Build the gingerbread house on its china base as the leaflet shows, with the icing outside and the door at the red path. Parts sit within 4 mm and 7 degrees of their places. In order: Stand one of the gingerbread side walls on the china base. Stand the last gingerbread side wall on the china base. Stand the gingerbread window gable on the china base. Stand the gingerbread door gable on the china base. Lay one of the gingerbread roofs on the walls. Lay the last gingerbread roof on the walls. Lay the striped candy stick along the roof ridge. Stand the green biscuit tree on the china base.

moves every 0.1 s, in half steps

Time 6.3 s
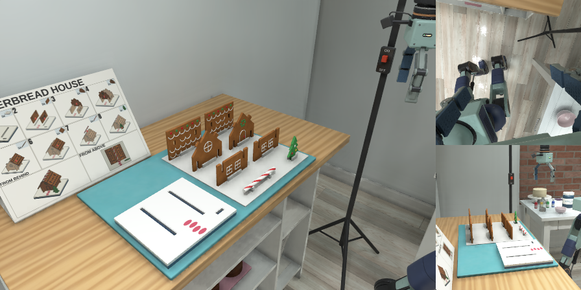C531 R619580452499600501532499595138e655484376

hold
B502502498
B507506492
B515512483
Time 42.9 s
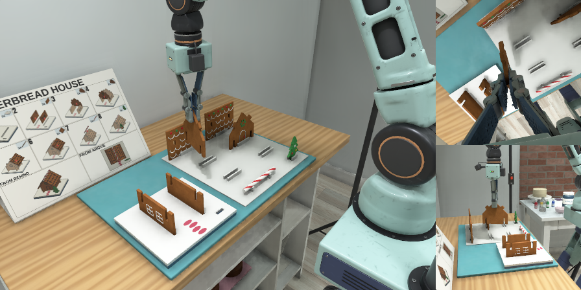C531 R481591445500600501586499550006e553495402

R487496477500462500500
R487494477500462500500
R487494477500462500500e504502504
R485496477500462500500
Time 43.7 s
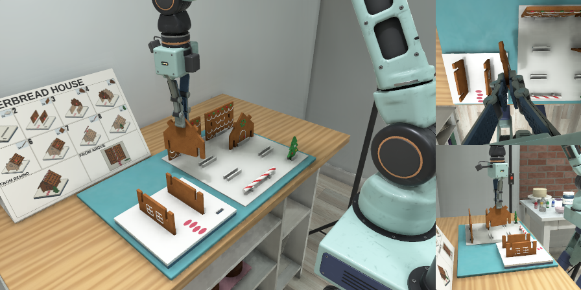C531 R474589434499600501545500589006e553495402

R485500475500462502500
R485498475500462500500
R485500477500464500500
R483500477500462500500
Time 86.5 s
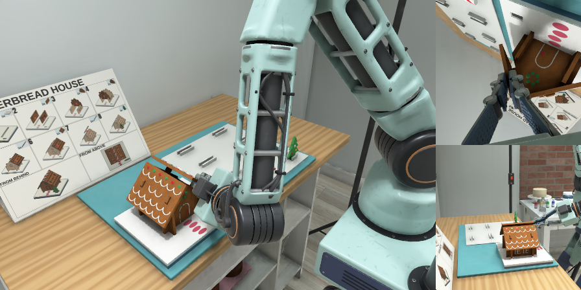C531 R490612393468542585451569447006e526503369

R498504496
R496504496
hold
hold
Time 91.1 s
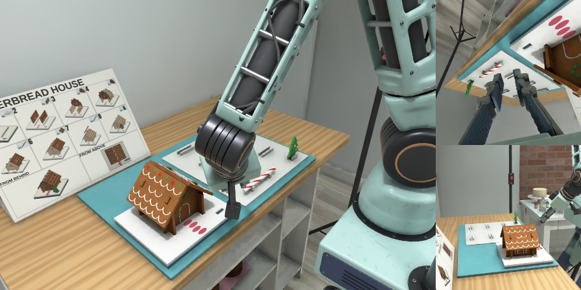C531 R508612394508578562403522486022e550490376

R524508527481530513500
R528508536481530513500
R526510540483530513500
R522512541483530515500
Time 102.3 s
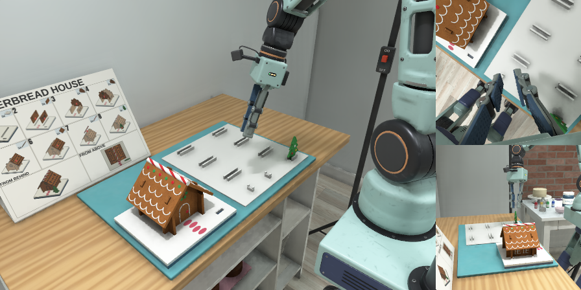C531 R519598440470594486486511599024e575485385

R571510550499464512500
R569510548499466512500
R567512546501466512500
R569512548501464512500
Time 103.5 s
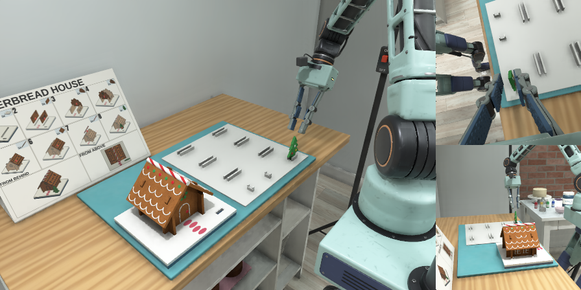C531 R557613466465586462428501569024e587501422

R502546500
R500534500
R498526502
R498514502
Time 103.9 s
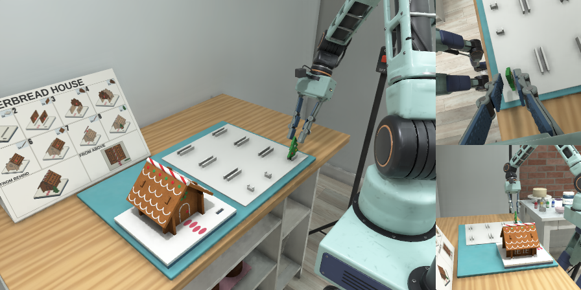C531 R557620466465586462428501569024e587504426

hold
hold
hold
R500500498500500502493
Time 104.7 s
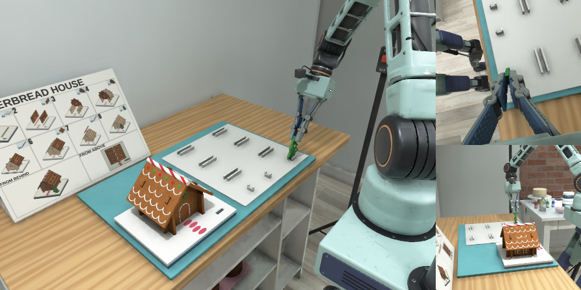C531 R557619466465586463428500569006e587504426

hold
hold
hold
hold
R500490500
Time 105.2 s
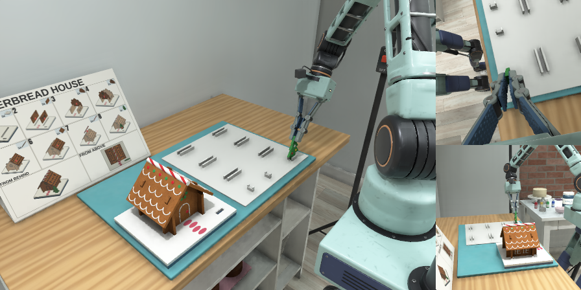C531 R557619466465586463428501569006e587504426

R500480500
R500472500
R498466498
R489454489
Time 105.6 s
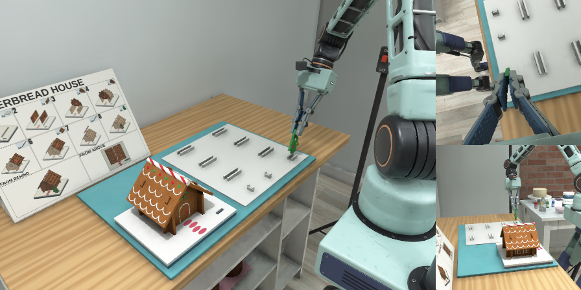C531 R556612466465586463428500570006e587502423

R477450477
R458468456
R445490441
R440500432
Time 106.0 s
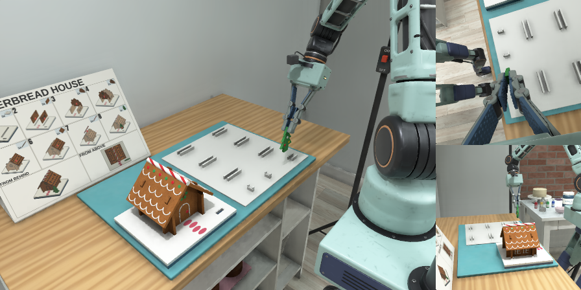C531 R547607455465586463428500569006e584496414

R440500432
R438500434
R434502432
R434502430
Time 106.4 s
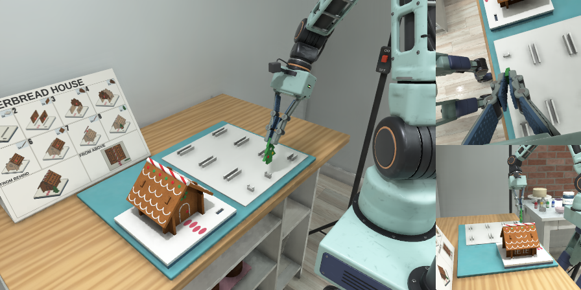C531 R533607440465586463428501569006e580491405

R436502430
R438500428
R438498428
R438498428
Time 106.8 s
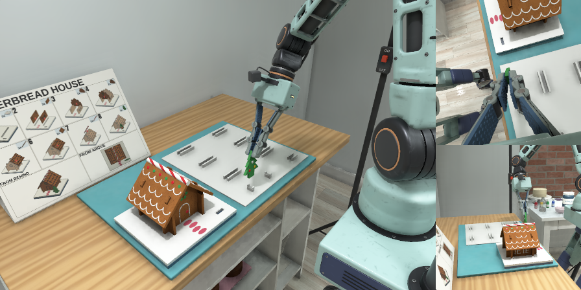C531 R519607425465586463428501569006e576488397

R438500430
R438500432
R440500434
R449502443
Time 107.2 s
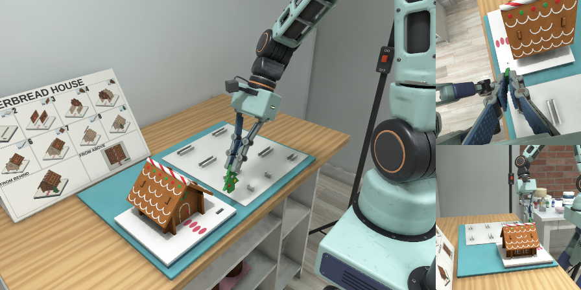C531 R506608410465586463428501569006e573487392

R459506452
R474512468
R487518483
R494522492
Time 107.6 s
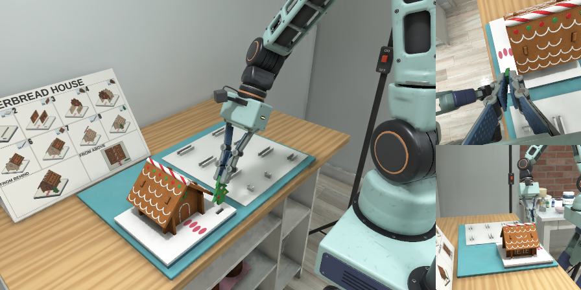C531 R501611404465586463428501569006e571487392

R498526498
R500524500
R500520498
R500512498
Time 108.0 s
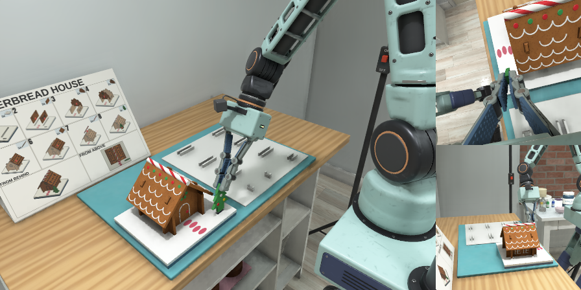C531 R501616403465586463428501569006e569489396

hold
hold
R500502502
R498504504
hold
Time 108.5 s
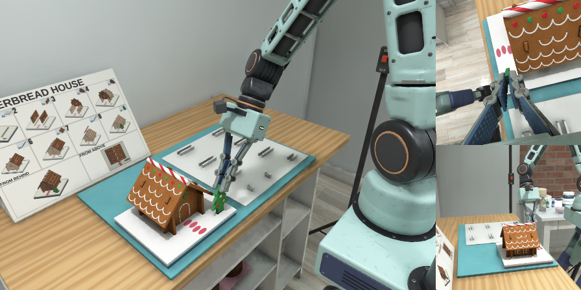C531 R500616404465586463428501569006e569489397

hold
hold
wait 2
R502502500
R502504500
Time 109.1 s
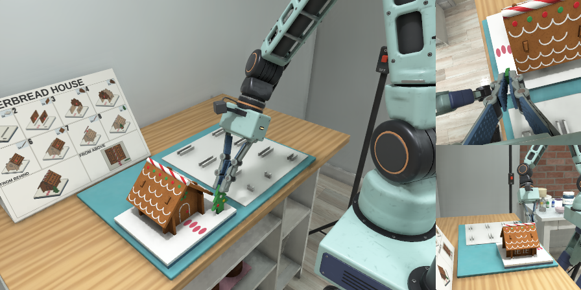C531 R501617404465586463428500569006e569489397

hold
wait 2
R498500500
R496500498
hold
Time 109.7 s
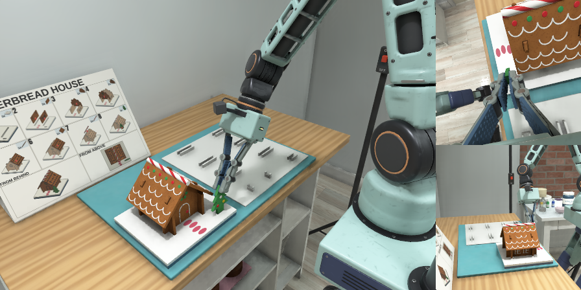C531 R500617404465586463428500569006e569489398

hold
hold
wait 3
R502500502
hold
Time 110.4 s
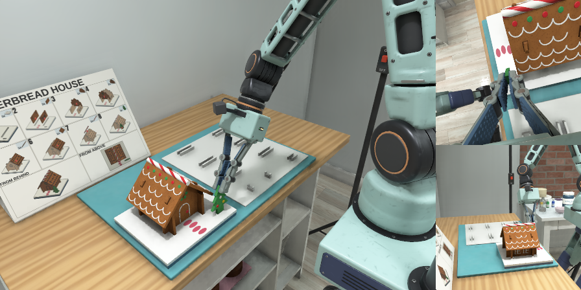C531 R500617404465586463428500569006e569489398

hold
hold
hold
R500502498
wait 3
R500502500
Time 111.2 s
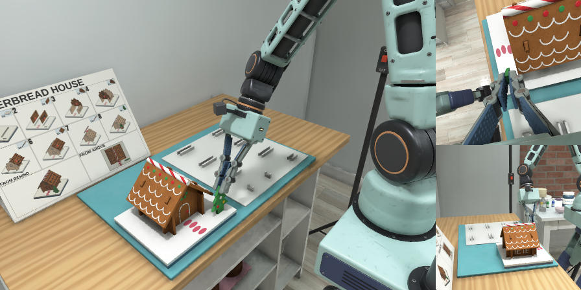C531 R500617403465586463428500569006e569489398

R500504500
R500506500
hold
R500502498
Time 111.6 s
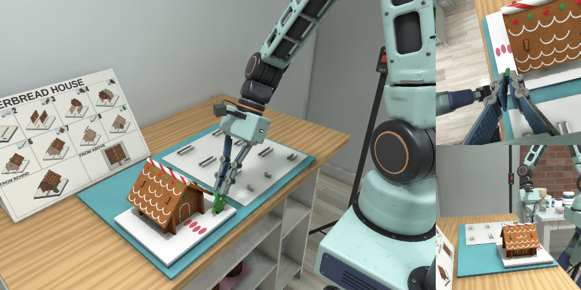C531 R500618403465586463428501569006e568490399

hold
hold
hold
R500502500
hold
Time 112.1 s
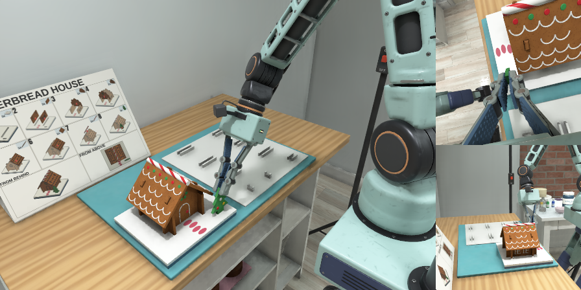C531 R500618403465586463428500569006e568490399

R500502502
hold
hold
hold
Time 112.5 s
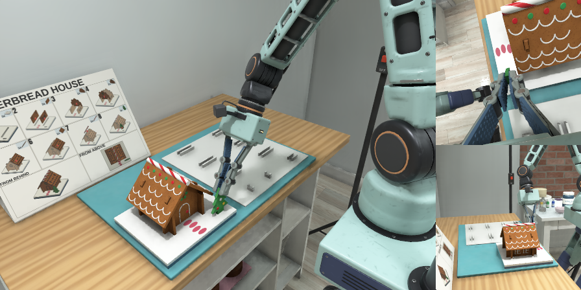C531 R500618403465586463428501569006e568490399

R500500500500500500514
R500500500500500500512
hold
hold
hold
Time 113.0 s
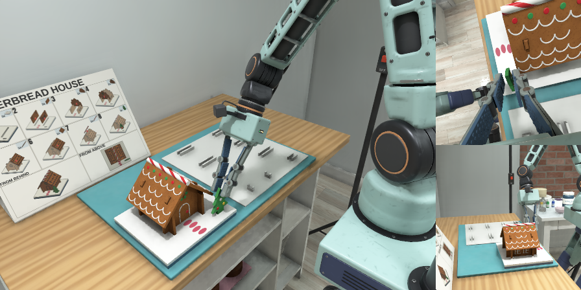C531 R500618403465586463428501569018e568490399

R504492502
R508484506
R511476511
R513470513
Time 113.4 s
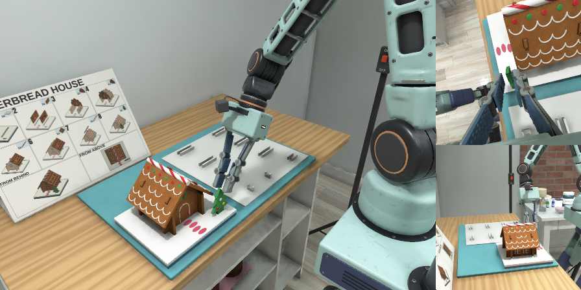C531 R502615405465586463428500569018e570489396

R517466517
R523462523500500500506
R530454532
R540446540500500500531
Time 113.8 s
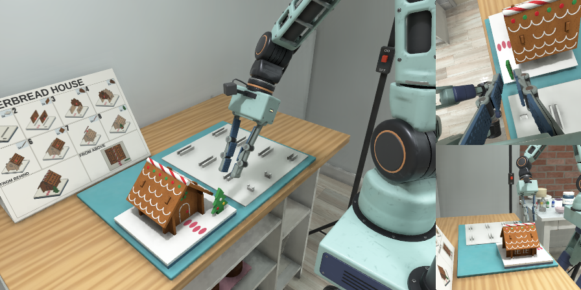C531 R507607410464586463428500570024e574486390

R548444545
R551446545498498500540
R553448545498498498539
R553448547500500498540
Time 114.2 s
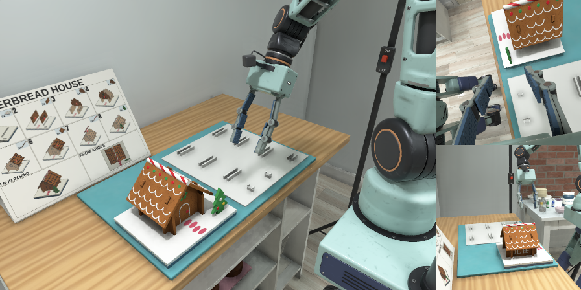C531 R518595420465586463428500569069e577485384

R553448547500500500539
R553452545500500500540
R550458541498500500533
R542464534498498498526
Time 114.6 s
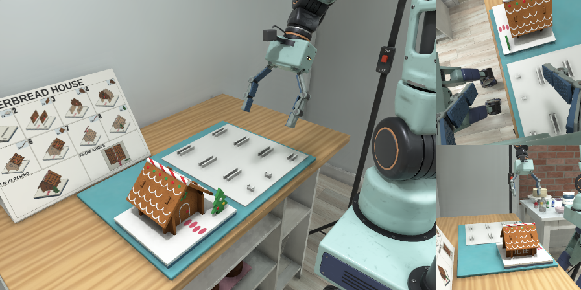C531 R529584429464586463428500570126e579484382

R531474526
R519484515500500500500
R508492506
hold
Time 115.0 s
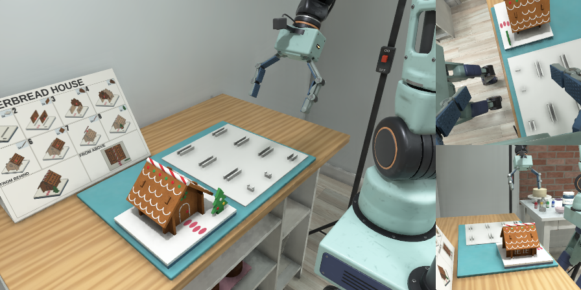C531 R534580433464586463428500569138e580485382

hold
hold
hold
hold
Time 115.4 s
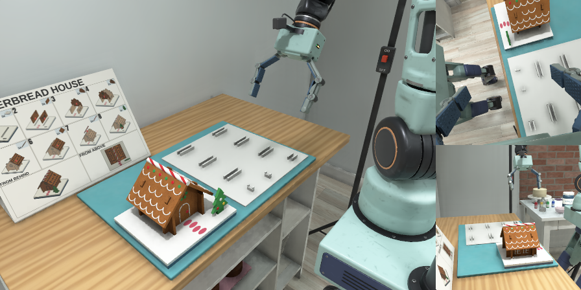C531 R534580433464586463428500569138e580485382

hold
hold
hold
hold
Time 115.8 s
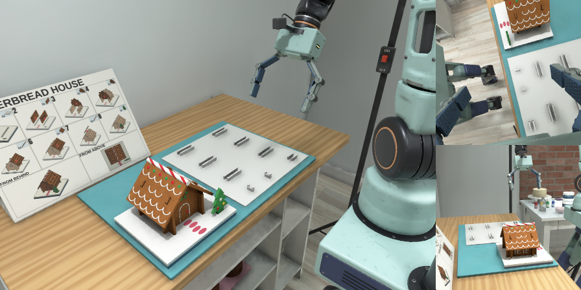C531 R534580433464586463428500569138e580485382

done
